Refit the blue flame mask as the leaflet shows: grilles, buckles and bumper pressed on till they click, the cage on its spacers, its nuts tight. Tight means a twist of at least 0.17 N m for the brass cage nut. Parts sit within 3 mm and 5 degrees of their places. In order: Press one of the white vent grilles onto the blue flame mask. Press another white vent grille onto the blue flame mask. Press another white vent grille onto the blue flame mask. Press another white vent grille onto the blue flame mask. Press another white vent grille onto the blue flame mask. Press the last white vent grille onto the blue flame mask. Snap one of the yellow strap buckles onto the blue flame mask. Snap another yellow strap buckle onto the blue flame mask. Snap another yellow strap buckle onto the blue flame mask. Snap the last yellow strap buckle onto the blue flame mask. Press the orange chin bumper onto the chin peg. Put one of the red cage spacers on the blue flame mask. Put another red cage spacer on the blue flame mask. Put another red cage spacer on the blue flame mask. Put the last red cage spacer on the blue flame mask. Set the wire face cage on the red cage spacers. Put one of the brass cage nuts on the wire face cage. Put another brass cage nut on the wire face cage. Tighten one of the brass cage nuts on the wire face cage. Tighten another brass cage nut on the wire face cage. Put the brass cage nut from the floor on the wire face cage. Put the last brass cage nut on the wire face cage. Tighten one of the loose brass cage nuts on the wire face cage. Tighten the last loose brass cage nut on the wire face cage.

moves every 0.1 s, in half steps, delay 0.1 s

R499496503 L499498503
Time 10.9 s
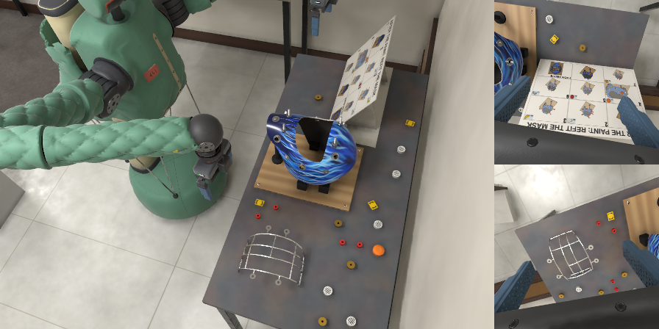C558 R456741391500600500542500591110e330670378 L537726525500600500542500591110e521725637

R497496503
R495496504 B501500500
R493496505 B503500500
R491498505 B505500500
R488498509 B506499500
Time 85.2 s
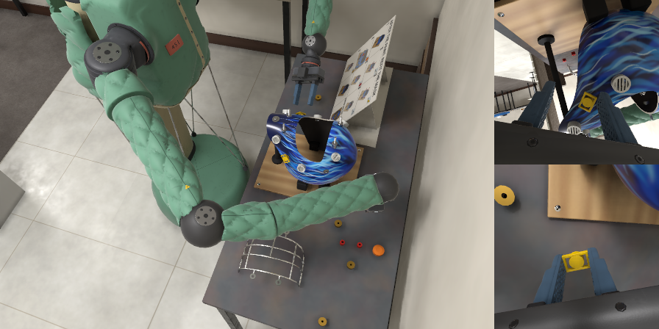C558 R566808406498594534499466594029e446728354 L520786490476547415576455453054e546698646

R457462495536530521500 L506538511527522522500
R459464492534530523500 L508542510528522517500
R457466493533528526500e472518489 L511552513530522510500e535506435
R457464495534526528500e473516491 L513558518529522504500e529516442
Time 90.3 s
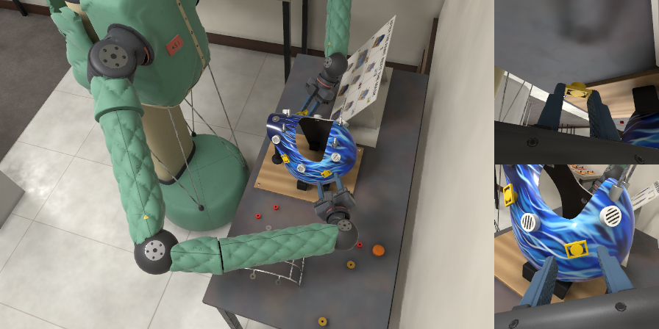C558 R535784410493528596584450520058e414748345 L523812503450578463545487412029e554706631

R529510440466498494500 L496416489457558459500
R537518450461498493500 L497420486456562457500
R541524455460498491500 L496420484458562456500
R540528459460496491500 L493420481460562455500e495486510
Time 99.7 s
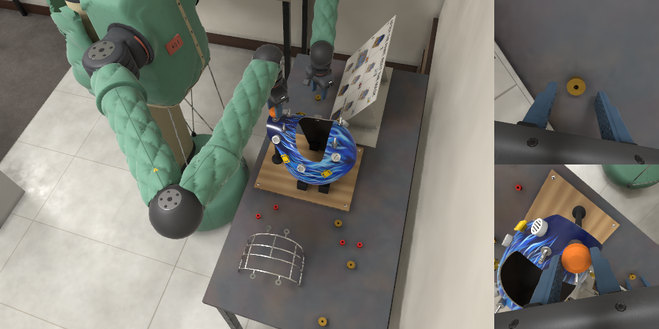C558 R496758459504600498448504586034e439696347 L539821531500600500443500582048e547710644

R497522499
R498516501
R498510501
Re503502501
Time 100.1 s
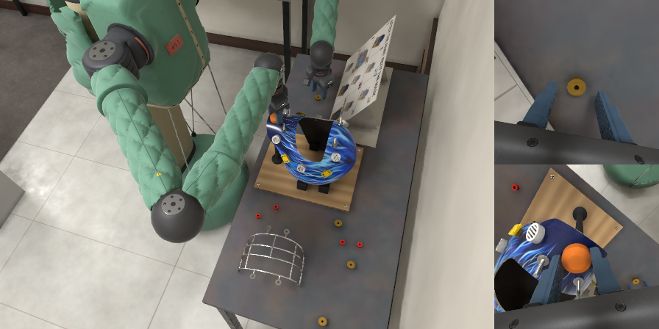C558 R496763459505600498448504586034e439700347 L539821531500600500443500582048e547709644

hold
hold
R497504499
R497502499500500500514
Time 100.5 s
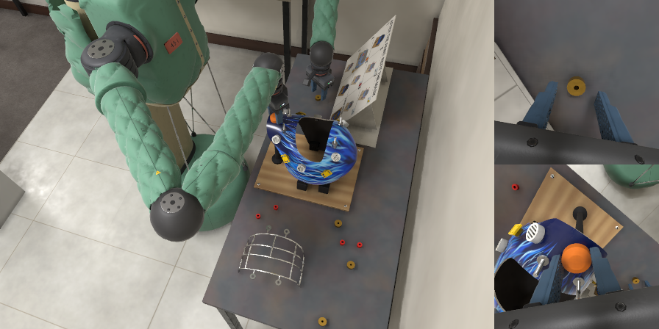C558 R496763459505600498448504586034e439698347 L539821531500600500443500582048e547709643

R497500499500500500509
hold
hold
R496494501
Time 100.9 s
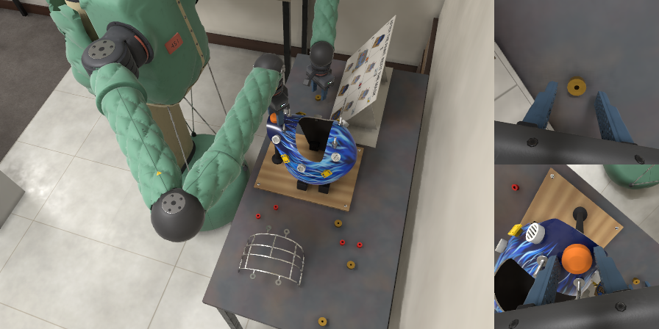C558 R496763459505600498448504586043e439699347 L539821531500600500443500582048e547709643

R494478502
R492460497499498498495
R488446479
R478444459500496500500
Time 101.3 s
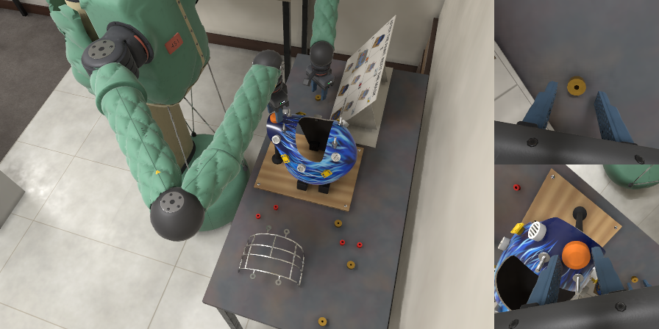C558 R496759459505600498448504585038e438697347 L539821531500600500443500582048e547709643

R471482434501488502500
R467524412501478502500e398518462
R466550404499474503500
R468558403499474503500
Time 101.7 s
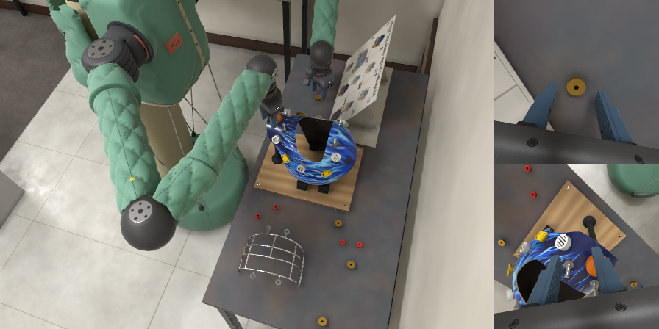C558 R490755446505600499440504580038e421695340 L539821531500600500443500582048e547709643

R468560409499474503500
R468560409499472503500
R469560411499472503500e405524487
R471564411498474501500e408518490
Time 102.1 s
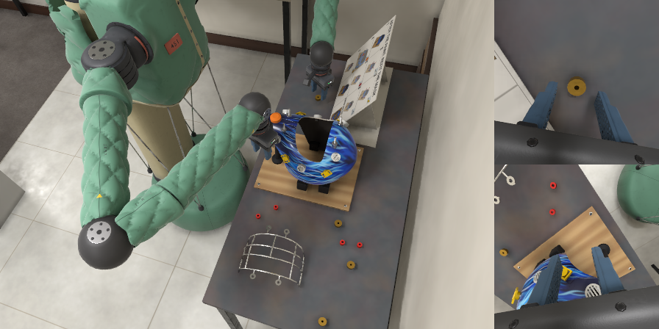C558 R484768425503600499425503566038e397702334 L539821531500600500443500582048e547709643

R474574420500474500500
R477586434501472502500
R485592450499472503500
R488604464498474501500e494530502
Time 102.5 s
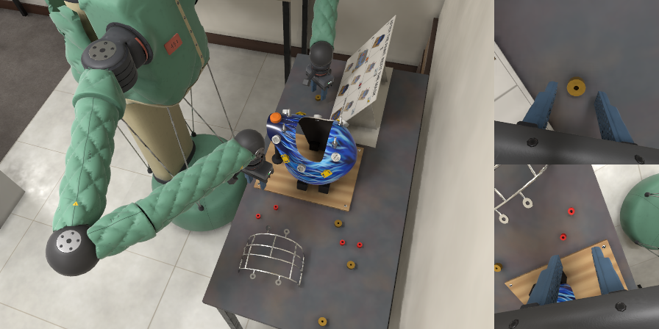C558 R478785408502600500413501550038e379707332 L539820531500600500443500582048e547709643

R492606479498474501500e511532502
R493606488500474500500e518536504
R494592496500480500500e525532503
R497572497500488500500e527528505
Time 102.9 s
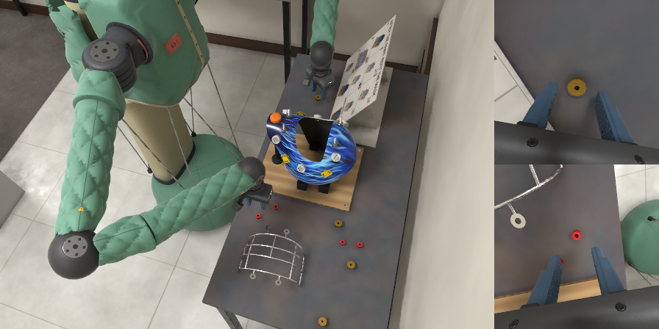C558 R477806402500600500406500533038e378714333 L539821531500600500443500582048e547709643

R497552499e522518502
R498532501e518512502
R499514503e513510501
hold
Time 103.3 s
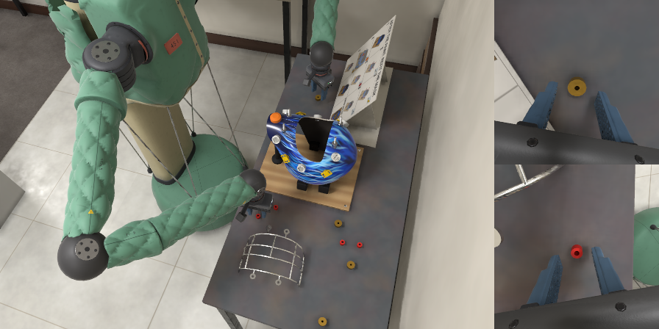C558 R476821401500600500403500526038e381718333 L539820531500600500443500582048e547709643

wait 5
R499496503
hold
hold
hold
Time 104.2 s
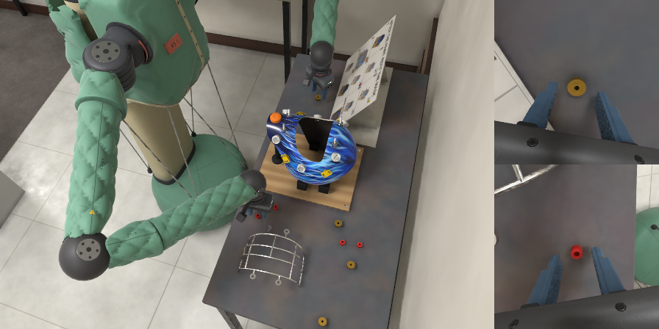C558 R476822402500600500404500526038e381719333 L539821531500600500443500582048e547709643

R500514504
R500528506
R501526504
R500514500
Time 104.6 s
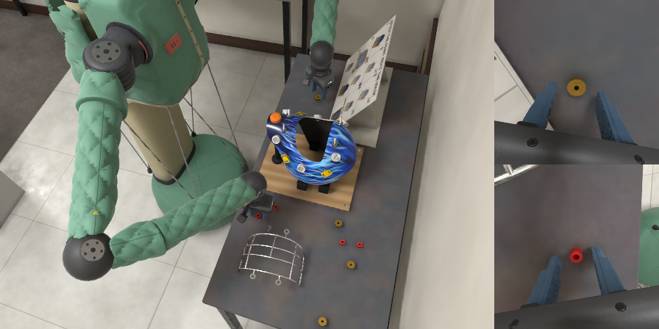C558 R477826402500600500403500526038e383720333 L539821531500600500443500582048e547709643

R498506501
hold
R498498501
R498498501500500500462
hold
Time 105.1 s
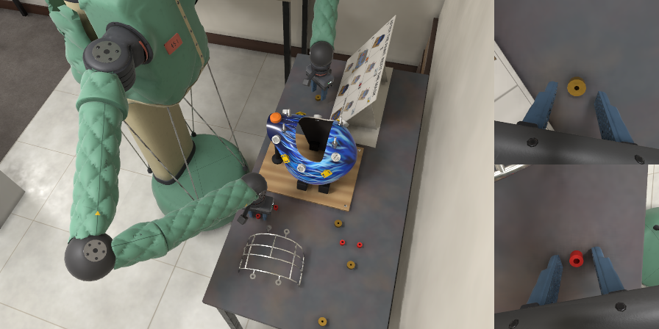C558 R476828402500600500404500526038e383721334 L539820531500600500443500582048e547709643

hold
hold
R499492503
R501472504
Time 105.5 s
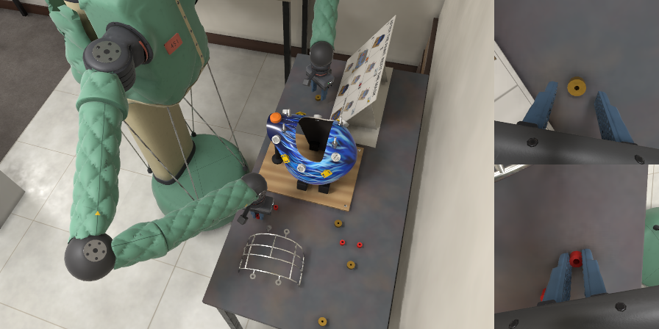C558 R476828402500600500404500526015e383721334 L539821531500600500443500582048e547709643

R503446507
R507420519500504500500
R512404532498510501500e523474498
R521398544498514501500e540468498
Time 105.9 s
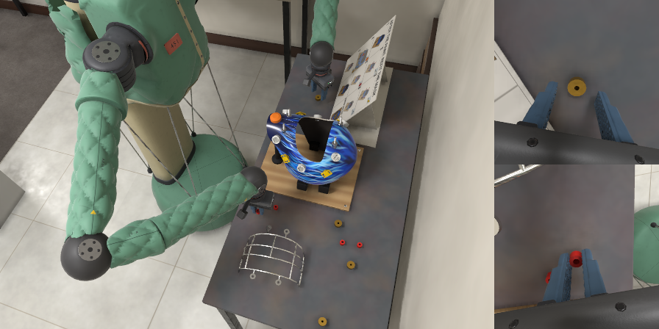C558 R477818404500600500404500527015e382718333 L539821531500600500443500582048e547709643

R527404550500514500500
R529408553501514502500
R529410555501514502500
R531408559500516500500
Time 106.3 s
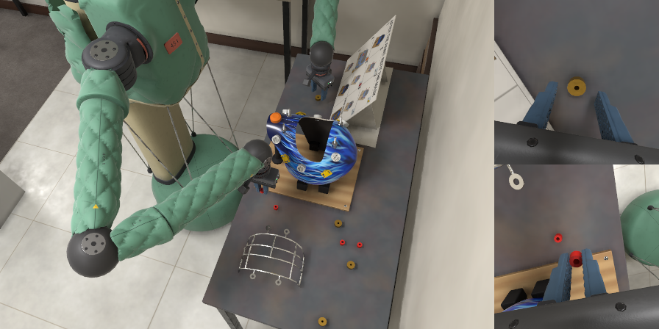C558 R483797414500600500407500537015e391712333 L539821531500600500443500582048e547709643

R529410560500516500500e571468507
R529410560500514500500e574464510
R528410558500514500500e574468515
R528410558502516499500e575468517
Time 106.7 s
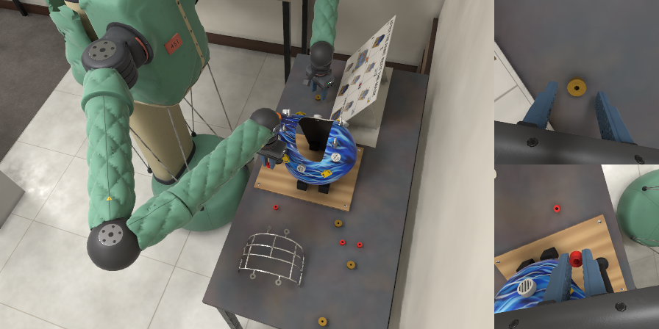C558 R490778426500600499412500548015e405705335 L539821531500600500443500582048e547709643

R531406559502516499500e577460522
R531410559500516500500e577462522
R529414560500514500500e576462527
R526436557500510500500e570468527
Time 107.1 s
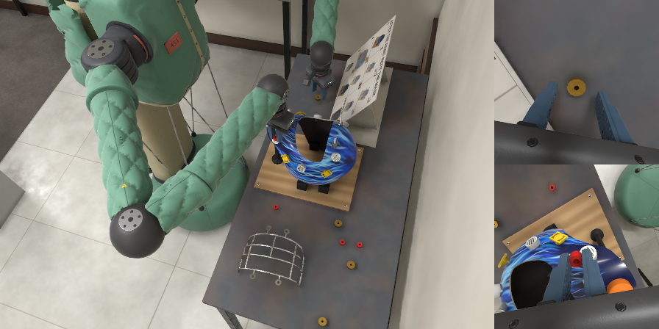C558 R497758439500600500418500558015e420697339 L539821531500600500443500582048e547708643

R523460549500506500500
R516492530
R505514513502502499500
R498516501
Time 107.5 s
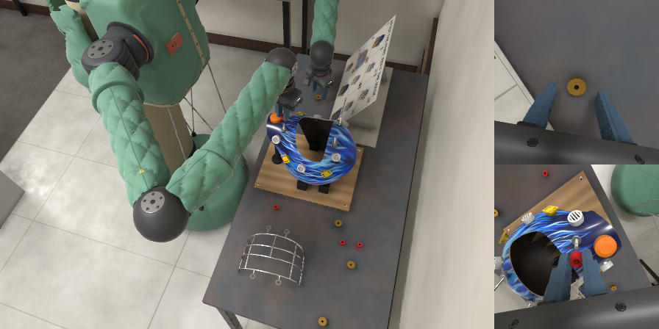C558 R502749449500600499422500562015e433691344 L539821531500600500443500582048e547709643

hold
hold
hold
R498508501
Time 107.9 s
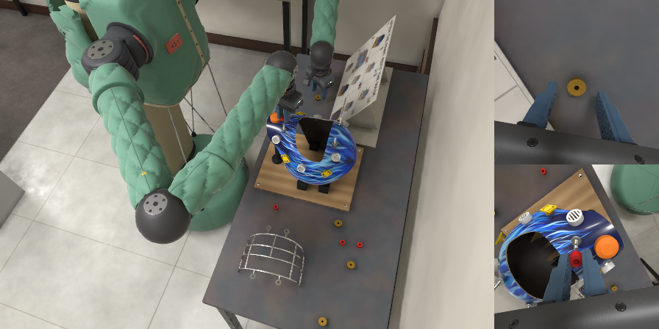C558 R502752449500600500422500563015e433693344 L539821531500600500443500582048e547709643

R497520499
R497522497
R497516497
R496514500
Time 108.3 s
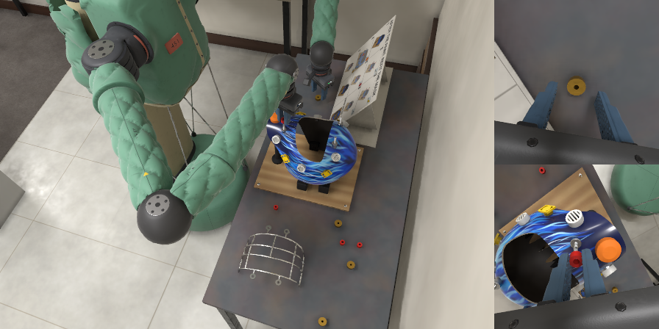C558 R502755449500600500422500563015e433695344 L539821531500600500443500582048e547709643

R496512500
R497508499
hold
hold
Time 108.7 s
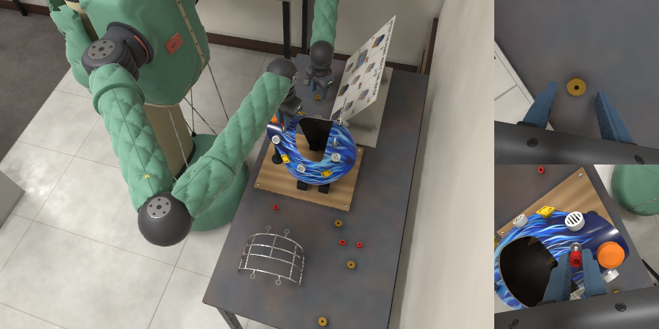C558 R502758449500600500422500563015e433697344 L539821531500600500443500582048e547709643

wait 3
R495498498
hold
hold
R495512498
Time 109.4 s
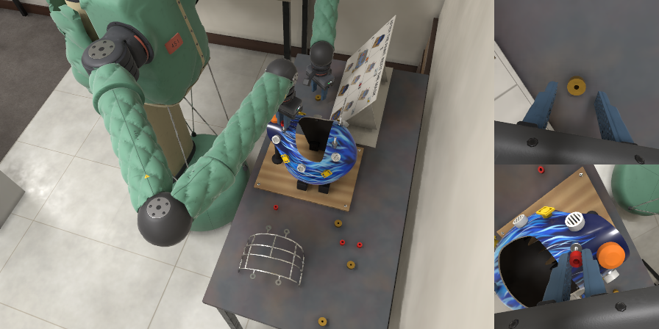C558 R502758449501600500422500563015e432697344 L539821531500600500443500582048e547709643

R495526498
R495528498
R495524498499500503515
R495514498498500501510e508502503
